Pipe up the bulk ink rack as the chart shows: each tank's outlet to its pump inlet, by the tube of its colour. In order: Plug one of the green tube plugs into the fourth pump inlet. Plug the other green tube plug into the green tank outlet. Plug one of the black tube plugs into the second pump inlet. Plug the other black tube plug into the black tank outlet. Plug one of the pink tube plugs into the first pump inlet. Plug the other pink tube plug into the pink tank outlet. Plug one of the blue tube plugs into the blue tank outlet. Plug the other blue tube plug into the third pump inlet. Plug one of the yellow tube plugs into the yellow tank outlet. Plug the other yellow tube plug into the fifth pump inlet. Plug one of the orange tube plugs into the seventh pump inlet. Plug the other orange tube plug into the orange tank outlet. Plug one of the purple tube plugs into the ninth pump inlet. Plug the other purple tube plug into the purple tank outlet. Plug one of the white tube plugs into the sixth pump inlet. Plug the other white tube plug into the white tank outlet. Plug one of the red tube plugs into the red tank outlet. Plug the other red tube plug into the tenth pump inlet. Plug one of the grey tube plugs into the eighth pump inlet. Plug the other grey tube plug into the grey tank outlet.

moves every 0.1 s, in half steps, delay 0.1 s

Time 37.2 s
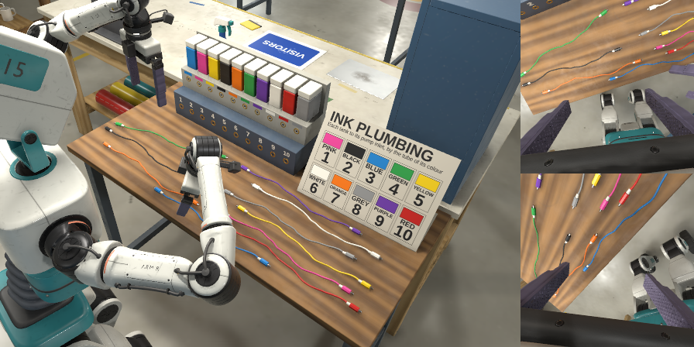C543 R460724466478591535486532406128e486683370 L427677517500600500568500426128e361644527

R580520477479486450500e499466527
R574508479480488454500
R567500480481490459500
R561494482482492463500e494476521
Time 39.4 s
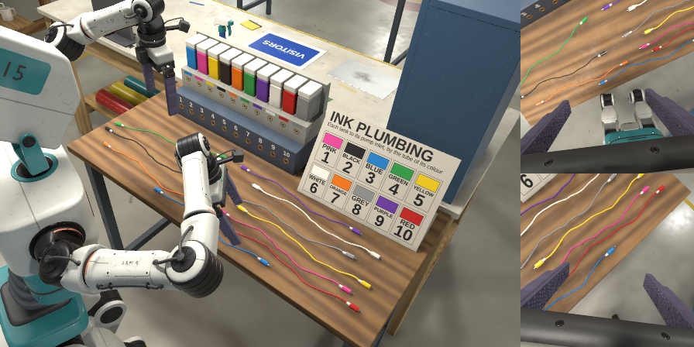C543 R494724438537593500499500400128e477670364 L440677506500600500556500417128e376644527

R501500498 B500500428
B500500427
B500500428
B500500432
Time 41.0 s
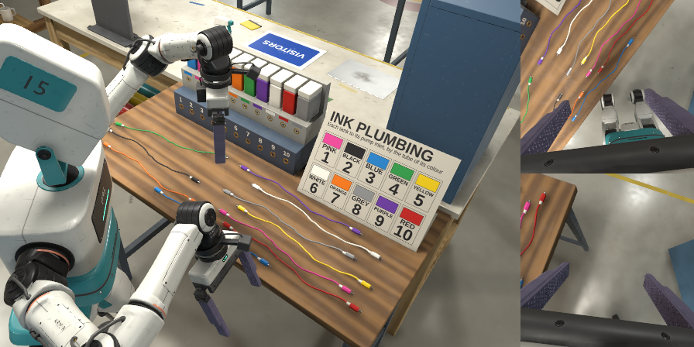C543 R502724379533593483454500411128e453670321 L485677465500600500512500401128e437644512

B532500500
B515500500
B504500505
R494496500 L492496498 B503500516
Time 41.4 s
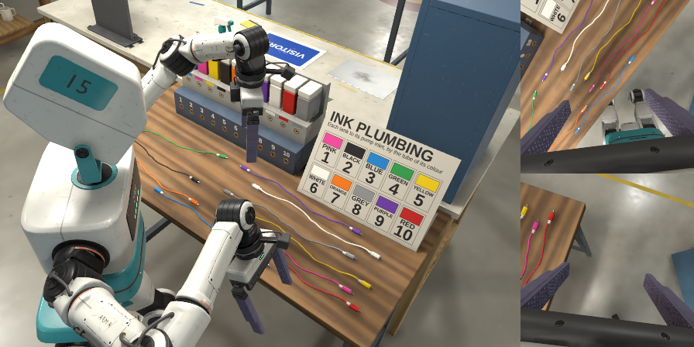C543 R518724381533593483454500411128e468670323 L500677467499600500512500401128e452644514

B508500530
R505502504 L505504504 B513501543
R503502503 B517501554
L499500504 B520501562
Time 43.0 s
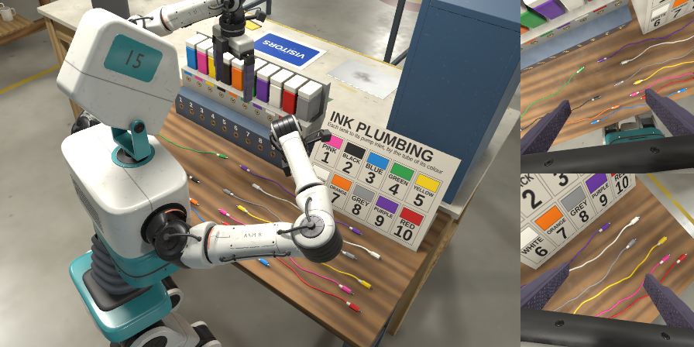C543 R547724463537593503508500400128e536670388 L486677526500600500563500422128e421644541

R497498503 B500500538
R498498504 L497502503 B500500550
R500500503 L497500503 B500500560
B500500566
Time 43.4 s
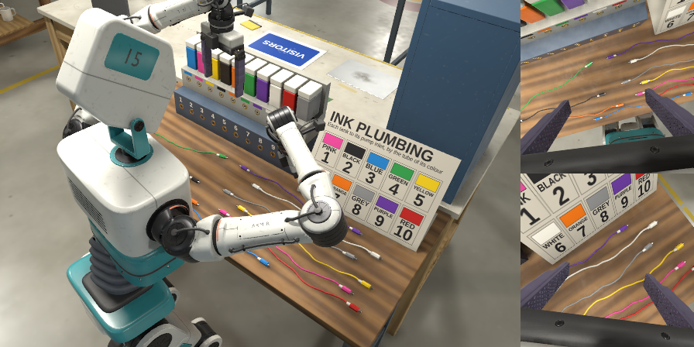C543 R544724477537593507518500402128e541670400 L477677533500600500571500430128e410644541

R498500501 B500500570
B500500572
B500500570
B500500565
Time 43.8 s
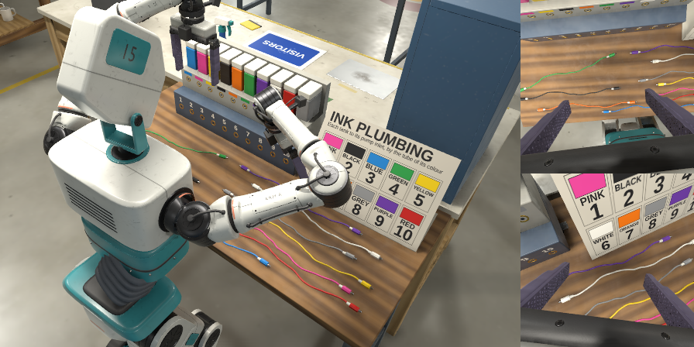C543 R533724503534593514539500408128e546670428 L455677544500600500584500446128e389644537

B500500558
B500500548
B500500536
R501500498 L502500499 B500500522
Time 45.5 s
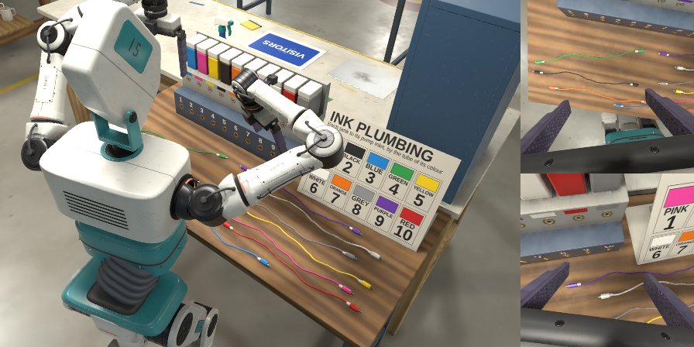C543 R516724527530593522558500419128e546670456 L432677550500600500594500466128e369644529

hold
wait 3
E500499
E500489
E500472
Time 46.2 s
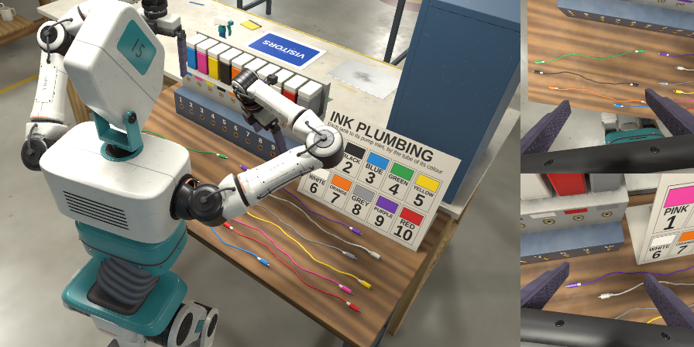C543 R516724527530593522558500419128e546670456 L432677550500600500594500466128e369644529

E500461
E500466
hold
hold
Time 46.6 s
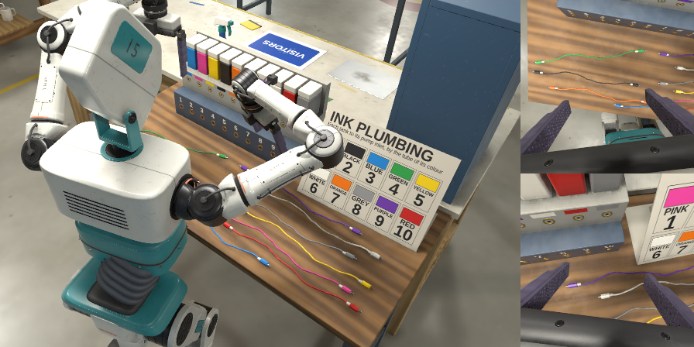C543 R516724527530593522558500419128e546670456 L432677550500600500594500466128e369644529

hold
hold
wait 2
R496502500500502500497 L495506504500496500500
R492502502500504500489 L487512511502492499492e480496496
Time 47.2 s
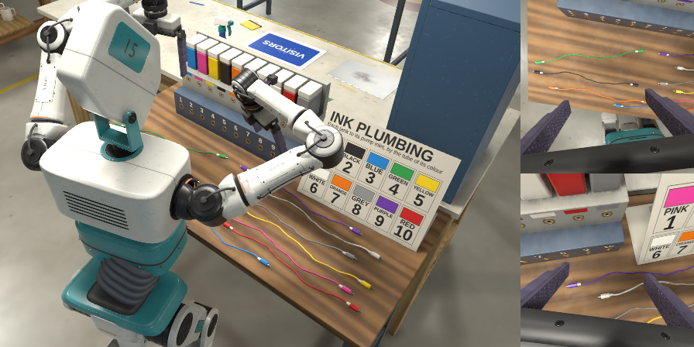C543 R516724527530593522558500419128e546670456 L432677550500600500594500466128e369644529

R485504505500510500500 L476524518504486498500e463490491
R477504507500514500478 L465534524505480497485
R469506510500516500500 L456542532506476499500e444506503
R466508512500518500490 L452548539506472499477
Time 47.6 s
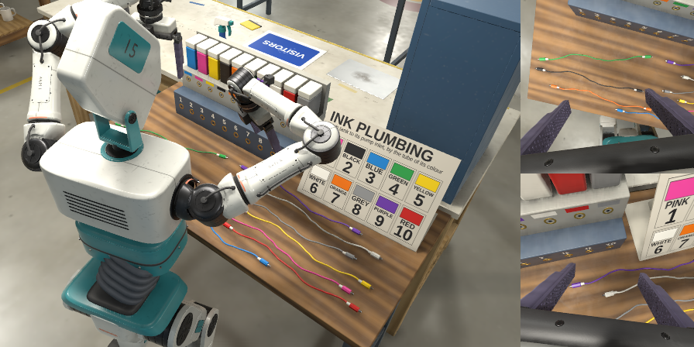C543 R513725527532593520553500415106e544669460 L427682553501600503597500476128e361644528

R467508514500520500500 L452548539506470499500
R469508515500520500491 L451548537506470499492
R469508515500520500500 L452546534509470500500
R469508515500520500491 L452546534509470500492
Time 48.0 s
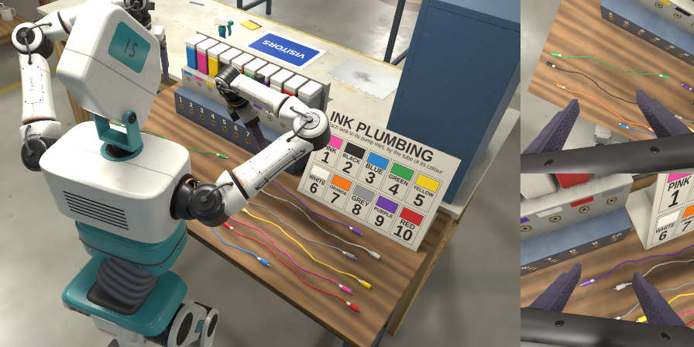C543 R506726530535593515539500408087e538666470 L416693562500600508600500499097e349647529

R468508513500520500500 L454544533507470501500e462512496
R468508516500518500492 L456544532507470501492
R470510517500518500500 L457542532508470503500
R469512515501520502492 L456544532508470503493
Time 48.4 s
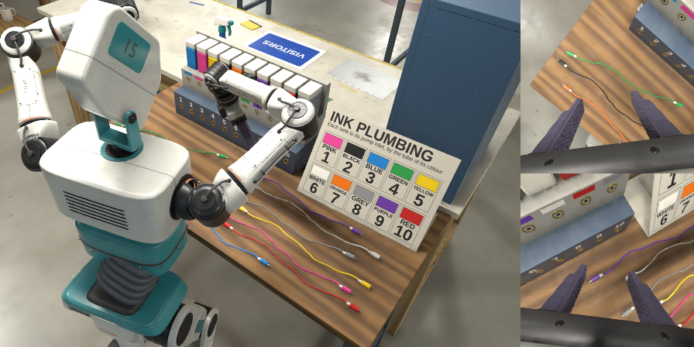C543 R499728534537593509524499403070e531665478 L406703569497599514598500522081e340650529

R469514515501520502500e467496529 L457542532506470504500
R472514516502518499493e464488526 L459540531506470504492
R472514516502518499500 L460540528508470503500
R471514518500520500493 L462542527506470504492
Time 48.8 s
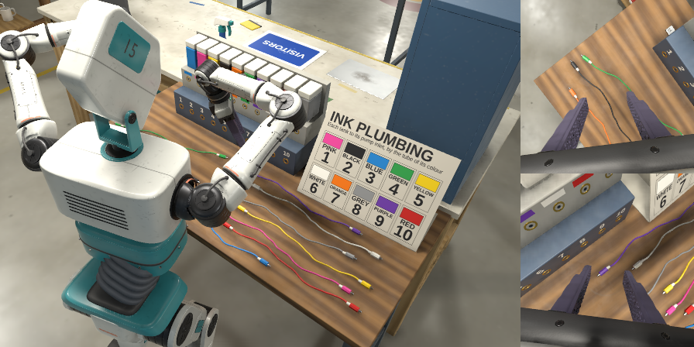C543 R492731537538593503509500400055e523664485 L396712576491598517590500544066e336654530

R469516519500520500500 L462542527506470504500
R470516521500518500494 L461542530506470504492
R472516520501518502500 L462542527507472505500e500508504
R474518519501520502494 L465544528505470506493
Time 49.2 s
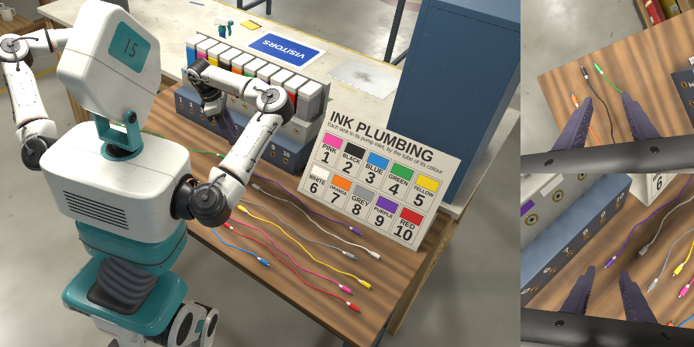C543 R485735541538592497494499400042e515666492 L387722582484597519577500564050e333657531

R476520518502520499500 L468544526505470506500e504524518
R475522521502520499495 L466548527505470506492
R474528524500518500500 L466554527505470506500
R475534523500518500496 L470556525505472506493e508532521
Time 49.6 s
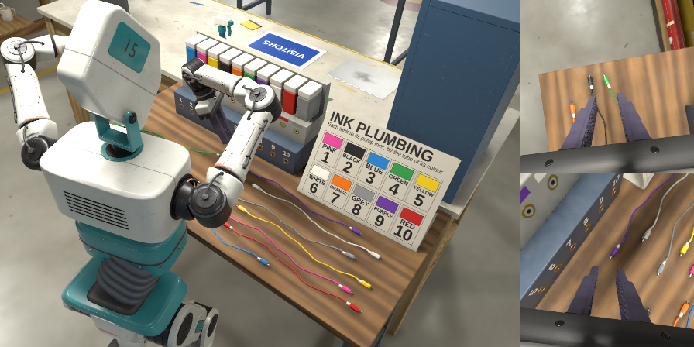C543 R480739546537593492478500402031e507669498 L380732588475595518560501580035e335661534

R478542524500518500500 L475562521505472506500
R483548524502516499500 L476566520504474505500e508546525
R489546519503512501500 L483560515502482504500
R495538513501508502500 L486550509501490502500
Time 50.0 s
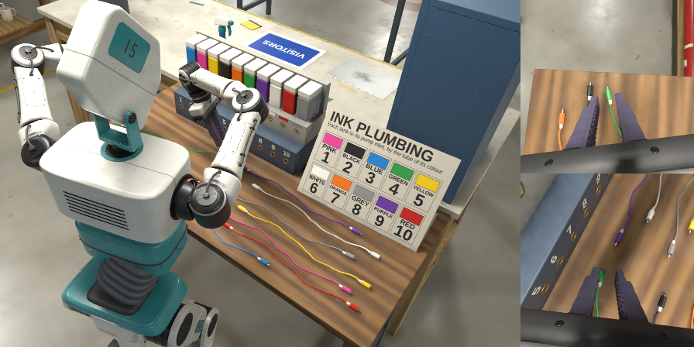C543 R475748551536592486465499406027e499676503 L374746593467593515541500591028e337669539

R499528507 L495534503503496501500
R501516502502500499503 L498520501502498499503
R500508500 L500508500500500500500
hold
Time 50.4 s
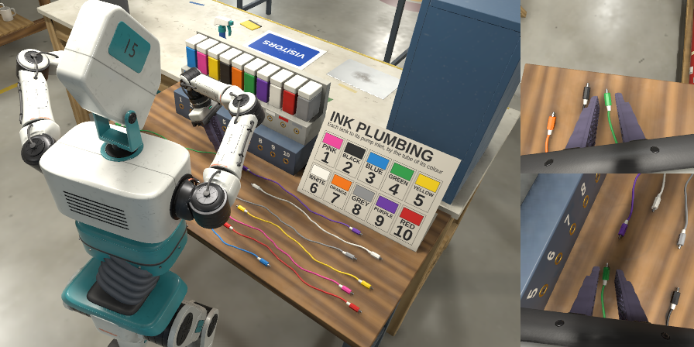C543 R474755553535593485462500408027e497680505 L372754594465593514536500593028e337673541

R500500500500500500496 L500500500500500500495
hold
hold
L500498500500500500505
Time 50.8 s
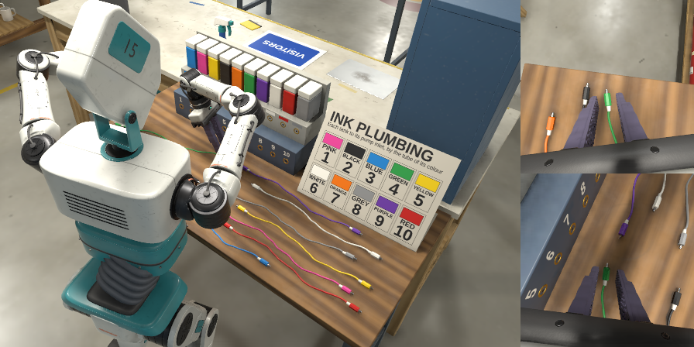C543 R474755553535593485462500408026e497680505 L372755594465593513536500593031e337674541

hold
hold
hold
R500502500 L500502500
R502506499 L500506500
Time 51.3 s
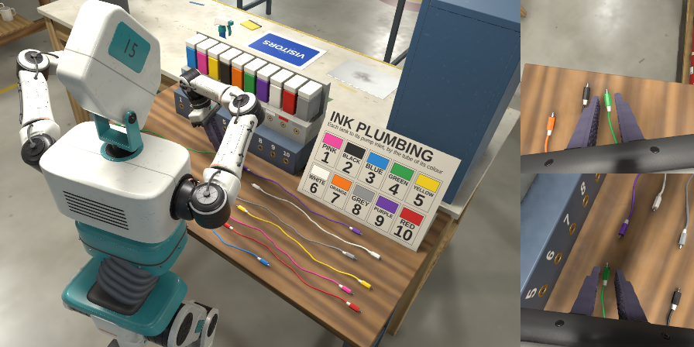C543 R474755553535593485462500408026e497680505 L372754594465593513536500593026e337673541

R502508499 L500510500
R503510501 L500512500
R500510500 L500512500
R500510500 L500512500
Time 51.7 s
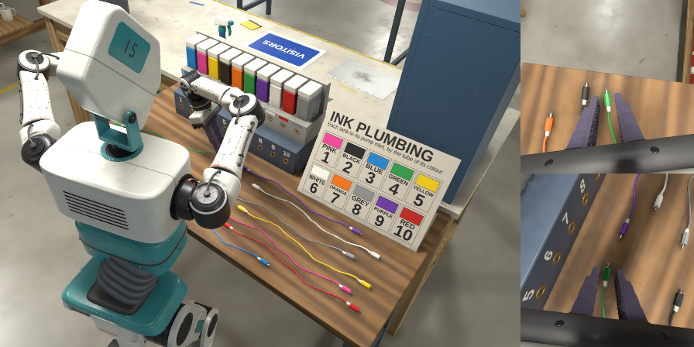C543 R474757553535593485462500408026e497681505 L372756594465593513536500593026e337674541

R500512500 L498510501500502500500
R500512500 L498510501
R500512500 L499510498
R500512500 L499512498
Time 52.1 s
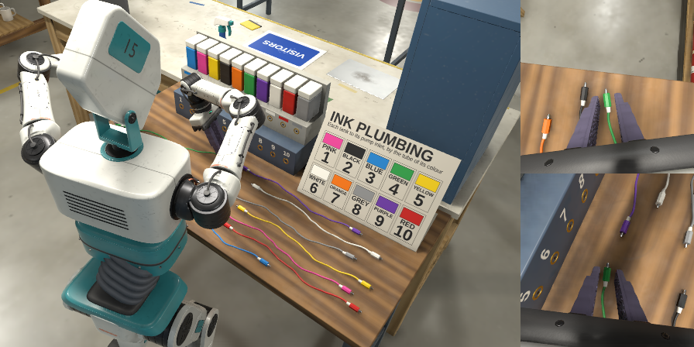C543 R474759553535592485462500408026e497682505 L372759594465593514537500593026e337675542

R500512500 L500512500
R500510500 L500510500
R500510500 L500510500
R500512500 L500512500
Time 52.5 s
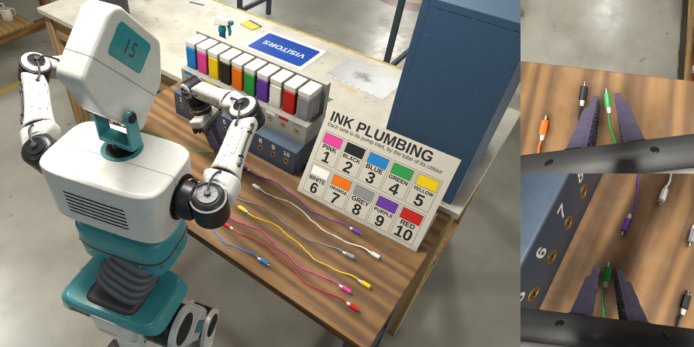C543 R474762553535593485462500408026e497684505 L372761594465593514537500593026e337676542

R501512502 L501512502e499512503
R501510502 L501510502
R500508500 L498508501e495514503
R500506500
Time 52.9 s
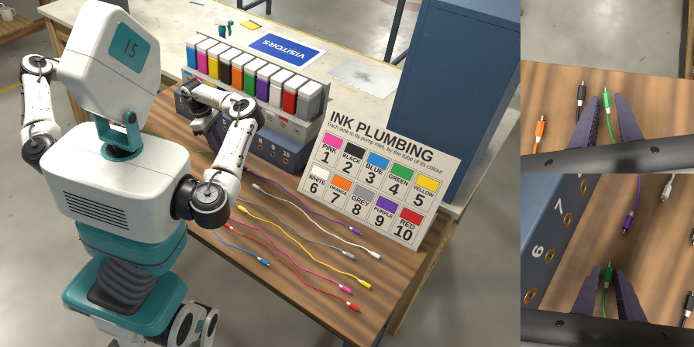C543 R475764553535593485462500408026e497685506 L372764595465593514537500593026e338678543

L500502500
hold
hold
L500500500
R498498501501500502474 L500500500500500500474
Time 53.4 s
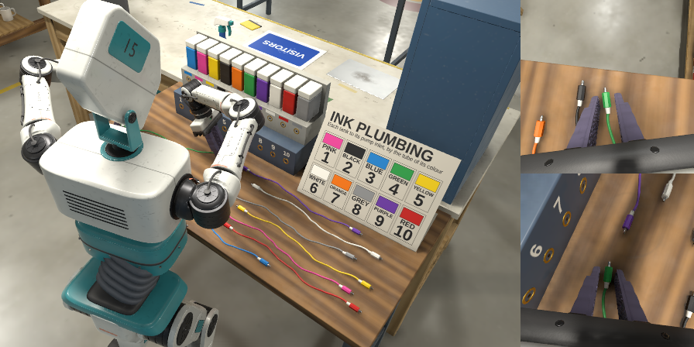C543 R475765553535592485462500408026e497685506 L372764594465593514537500593026e337680543

hold
R500500500500500500500
hold
hold
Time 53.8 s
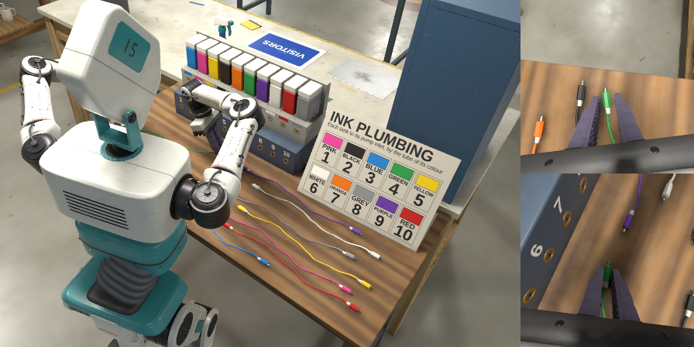C543 R474765553535593486462500408013e497685506 L372764594465593514537500593014e337680543

hold
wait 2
R500490500 L502490499500502500500
R502480499500498500500 L504478498500504500500
R503466496500494500500 L515466495500510500500
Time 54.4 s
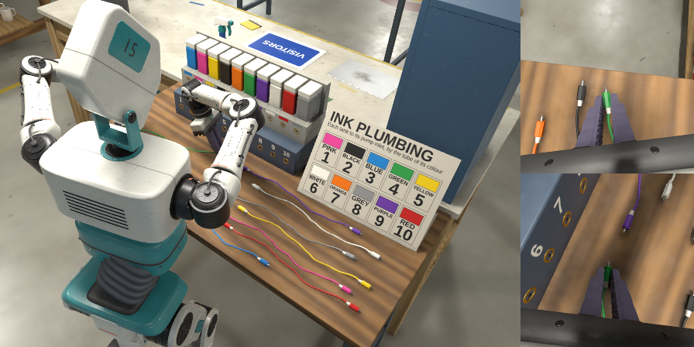C543 R474764553535593486462500408012e497685506 L372763594465593514537500593013e337679543

R505456496500492500500 L526458490500520500500
R507454497500490500500 L535460485500528500500
R508458494498486501500 L541468483500532500500
R509466491497484499500 L545476483498532501500
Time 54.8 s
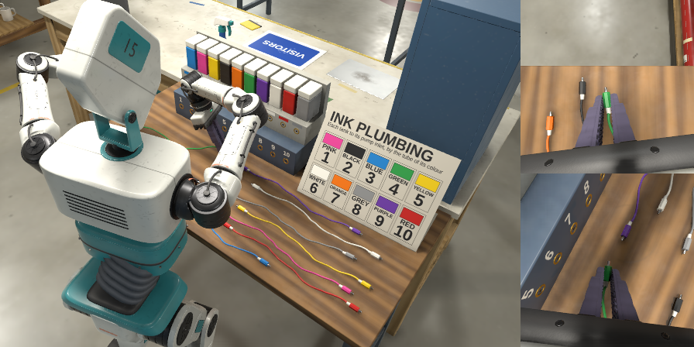C543 R475755552535593488467500406012e500680504 L377755592468593519550499587013e336675541

R509472491499486498500 L546480485498532501500
R507474492500486500500 L546486485500534500500
R509476491500486500500e515476486 L546488485500534500500
R509480491500484500500 L548490484500532500500
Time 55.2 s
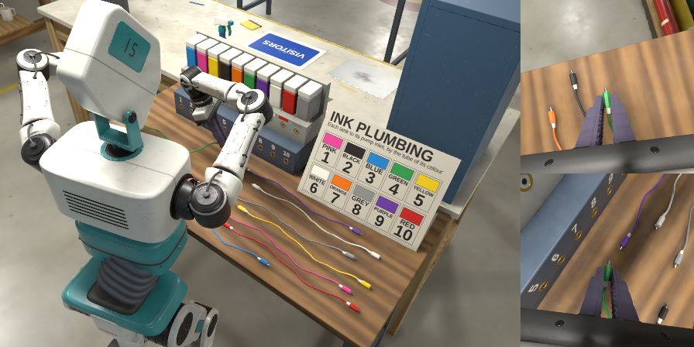C543 R477748550537593492479500402012e503675501 L387751589473593526571500571013e338673541

R510482493498484501500 L549492486499532498500
R512484492498484501500 L548492488499534498500
R512484492500484500500 L546494489500534500500
R512484492500484500500 L547494486500532500500
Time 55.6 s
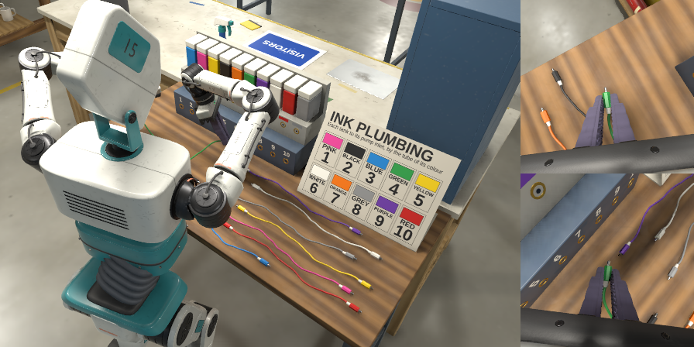C543 R480744549537593496491499400012e507671498 L398749586481593532586500550013e340672542

R512484492500484500500 L549496486500532500500
R513486489500484500500 L549498487499534498500
R513486489500482500500 L549498487499534498500
R513486489500482500500 L551498486500534500500e519494502
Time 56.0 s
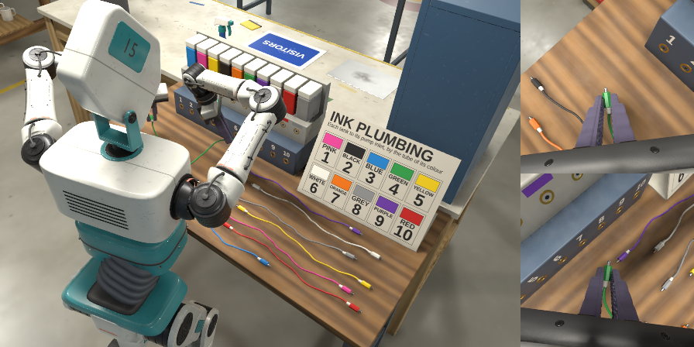C543 R482741547538593502504500400012e512668495 L408748583490593536596500527013e343671542

R515486490500482500500 L552500488500532500500
R517486490498482501500 L552500488500532500500
R517488490498480501500 L550500489499534498500
R519490489499480498500 L553502490499534498500
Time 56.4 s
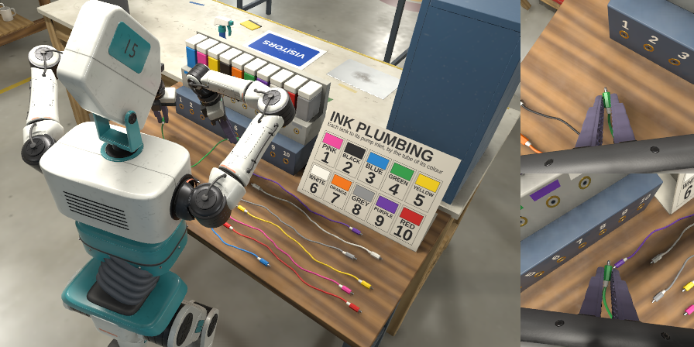C543 R486737544536593507518500402012e517667491 L420747580499593537600500501013e348671543

R518490487499480498500 L556504491500532500500
R518488487500480500500 L556504493502532499500
R520488486500478500500 L556506493502534499500
R522488485500476500500 L559510494500534500500
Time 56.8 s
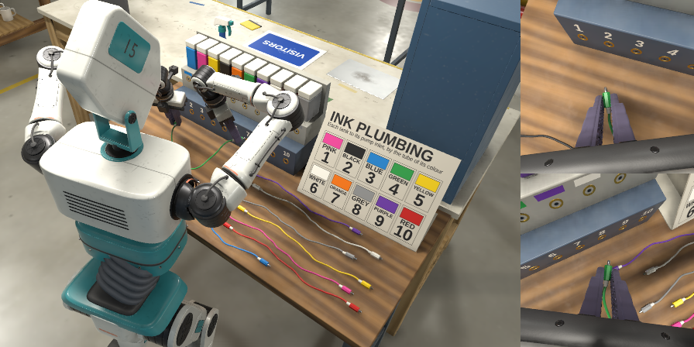C543 R490735542536593513534500406012e524666485 L432748578509593536597500476013e353672545

R525490483498476501500 L563512496499534498500e537508507
R529492482498476501500 L569514500499534498500
R531490481500474500500 L572514507502532499500
R531492481500478500500 L564514513502524499500
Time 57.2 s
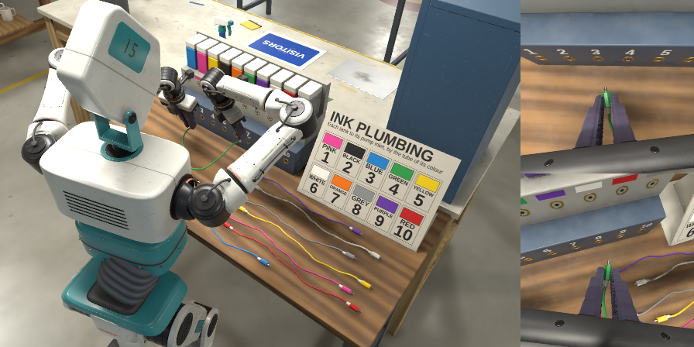C543 R495733538532593519551500414012e532666478 L446751578518593532587500451013e361675547

R526496481500484500500e527500463 L549512519500516500500
R518498487 L530510517499508498500
R510498493500498500500 L517506512
R505500497 L506500508502500499500
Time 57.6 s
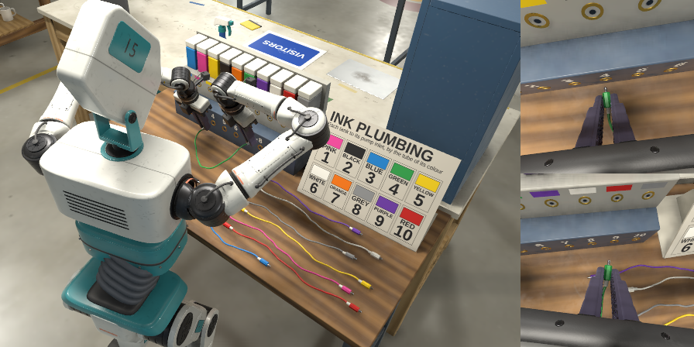C543 R501732534529593523562500421012e538666469 L458754581522593529580500440013e369679548

hold
L500500500
hold
hold
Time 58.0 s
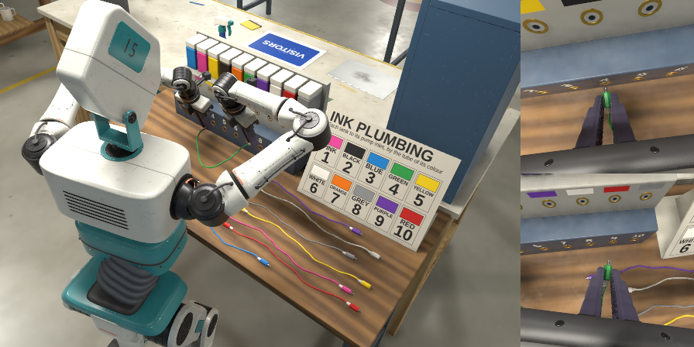C543 R502732534529593523562500421012e539667469 L458754582523593530580500440013e370679548

L503500501
L505500502
L506500504
L504498505
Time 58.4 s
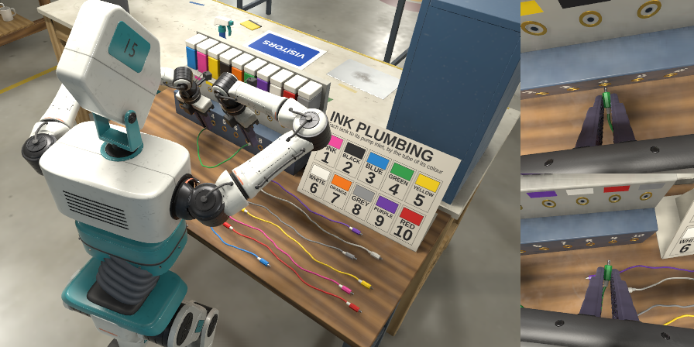C543 R502732534529593523562500421012e538667469 L459754582522593530580500440013e371679548

L504498505
L504498505
L504500505
L504500505
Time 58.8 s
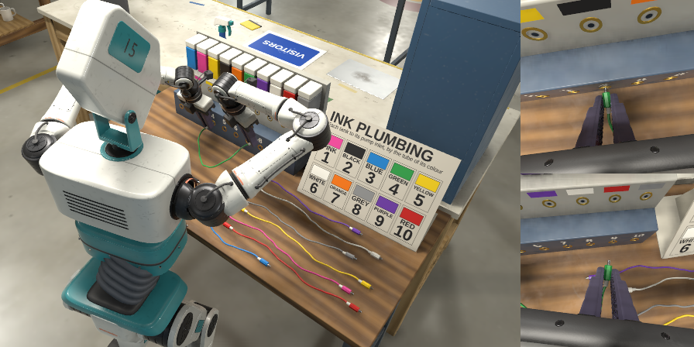C543 R502732534529593523562500421012e538667469 L460753583522593530580500440013e372679548

L505500506
L506500508
L506500508
L506500508
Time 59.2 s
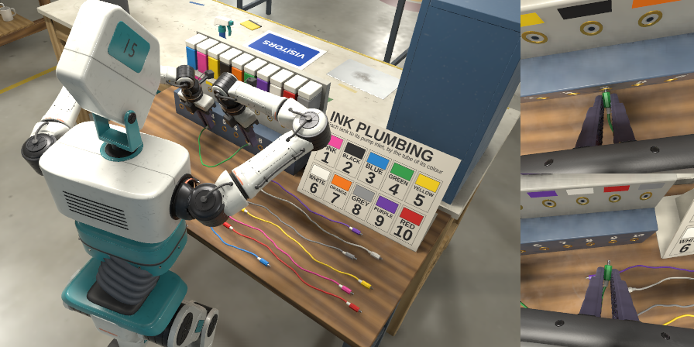C543 R502731534529593523562500421012e538667469 L460753584522593529580500440013e373680548

hold
hold
L506500508
L509500509
hold
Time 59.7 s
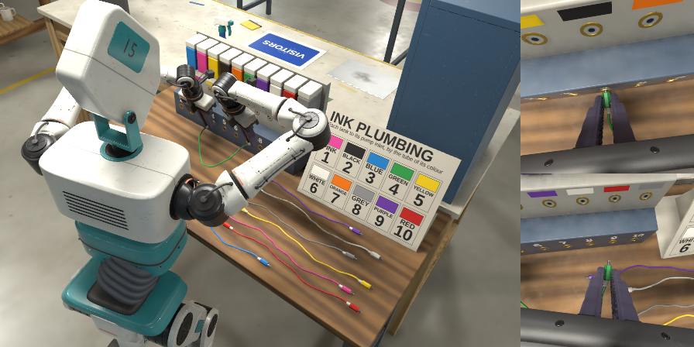C543 R501731534529593523562500421012e538667469 L461753584522593529580500440013e374680548

L510500511
hold
hold
L509500509
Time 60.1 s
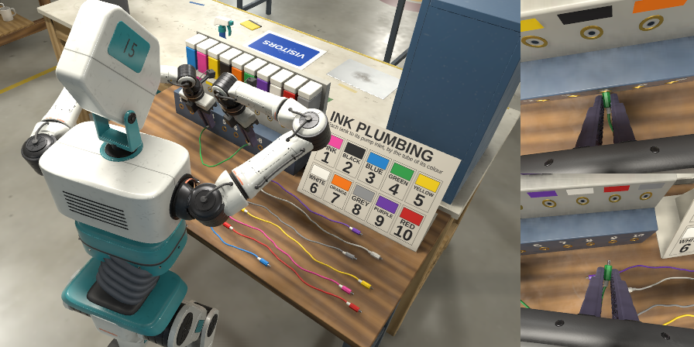C543 R502731534529593523562500421012e538667469 L461753585521593529580500440013e374680548

L509500509
L509500509
L509500509
L510500511
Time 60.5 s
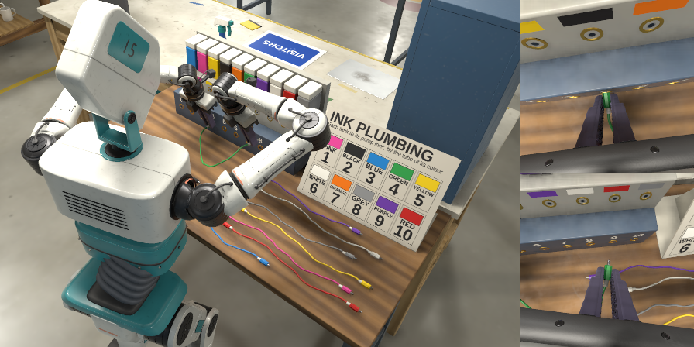C543 R501731534529593523562500421012e538667469 L461753585521593529580500440013e375680548

hold
L511500513
hold
hold
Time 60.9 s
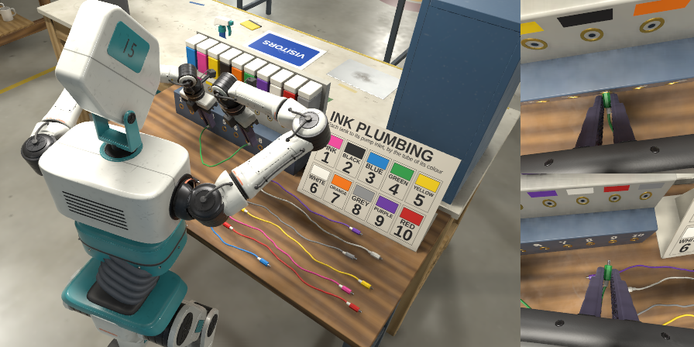C543 R501731534529593523562500421012e538667469 L461754585521594528580500440013e375680547

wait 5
L501502502500500500500
L504502503502500499500
L506500504505500496500
L506500504
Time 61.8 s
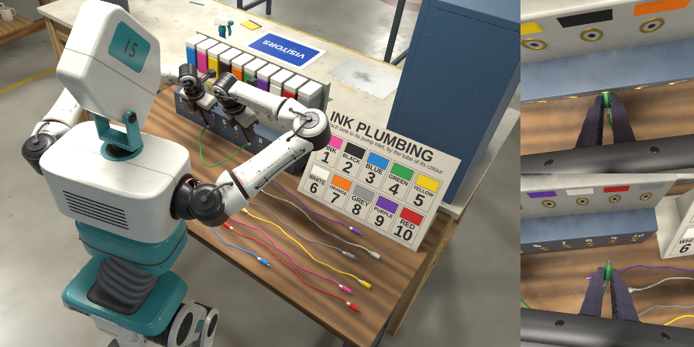C543 R502731534529593523562500421012e539667469 L461754585521594529580501440013e375680548

L503500501
L501500497
L499500494
hold
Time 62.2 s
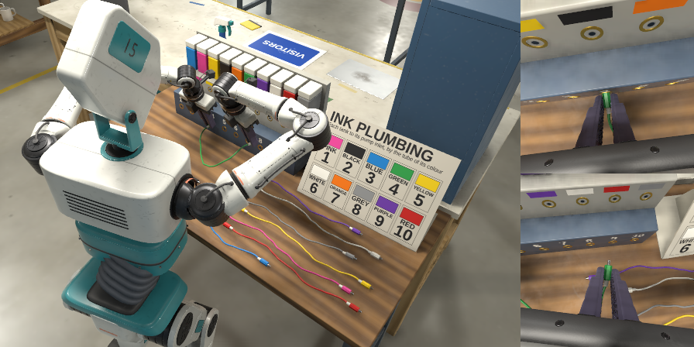C543 R502732534529593523562500421012e539667469 L461754585522593530580500440013e374680548

L499500494
hold
hold
L500500500500500500500
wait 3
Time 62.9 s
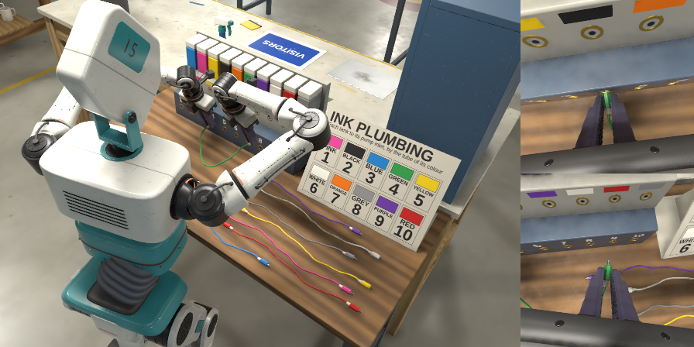C543 R502732534529593523562500421012e538667469 L461754585522593530580500440013e374680548

L499500498500500500515
L499500498500500500513
hold
hold
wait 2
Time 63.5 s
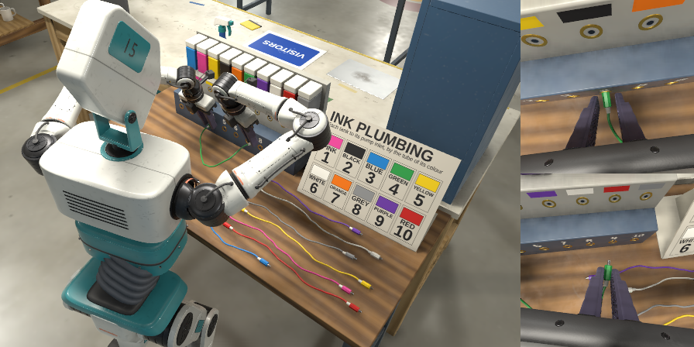C543 R502732534529593523562500421012e538667469 L461754585522593530580500440026e373680548

hold
hold
L496490495
R498498501500498500500 L489480490
R497498504 L479466488498496501500
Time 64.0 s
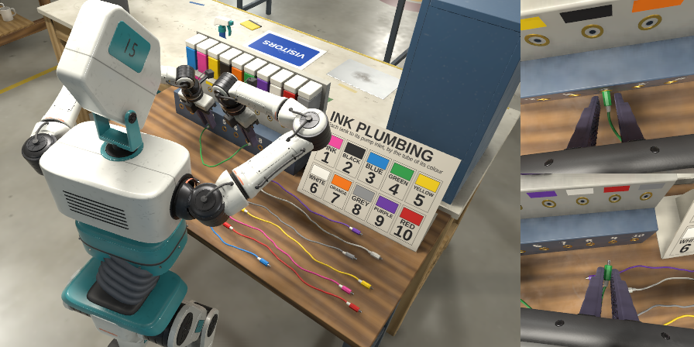C543 R502732534529593523562500422012e538667469 L460752584522593530580500440026e373679548

R496500506 L466454490498492501500
R494500510500498500500 L448452489500484500500
R490500516500496500500 L431456491500474500500
R485500520500494500500 L423464497498470501500
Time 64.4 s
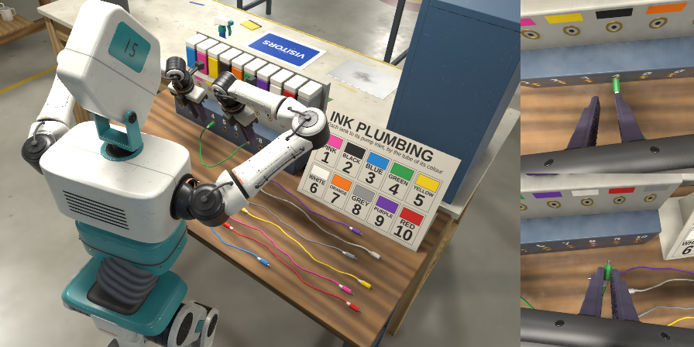C543 R501731536529593524563500423012e538667470 L451743581520593532586500448026e366674547

R486500522500494500500 L420474501498468501500
R486498522500494500500 L423482501498468501500
R484498523500494500500 L426484502499468503500
R484498523502494499500 L428488502499468503500e462484485
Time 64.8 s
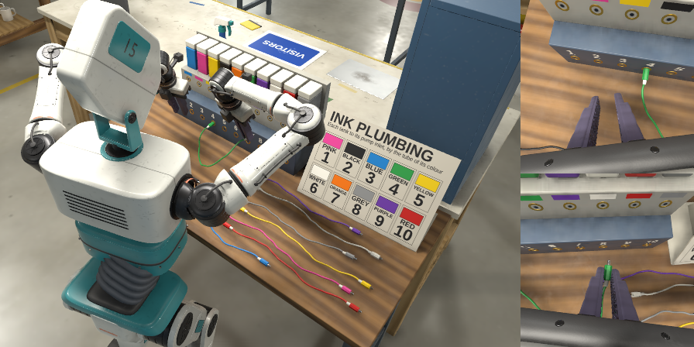C543 R497731541528593525567500426012e535667474 L434737581511593536595500470026e353670544

R487498524502496499500 L430492503500468500500
R487498524500496500500 L430494503500466500500
R485498525500494500500 L429498505499466503500
R487500524500494500500 L432500506499468503500
